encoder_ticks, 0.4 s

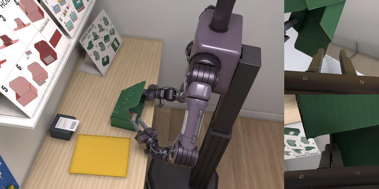R joints 11 22 -96 75 84 -21 46, 406 -103 112, 98 -5 -21, 8 99 11, 2. L joints -1 48 -81 80 64 41 38, 336 159 161, 75 -65 14, 60 75 27, 33. Torso joints 920. Base. Camera 121 1046 1349, 15 -67 -73, -96 -27 5
2168,2301,959,2903,3001,1805,2570,2,2032,2595,1131,2960,2779,2510,2477,33,920,0,0,2048

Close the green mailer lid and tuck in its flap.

2168,2299,959,2900,3002,1806,2570,0,2143,2623,1086,2918,2702,2653,2443,33,920,0,0,2048
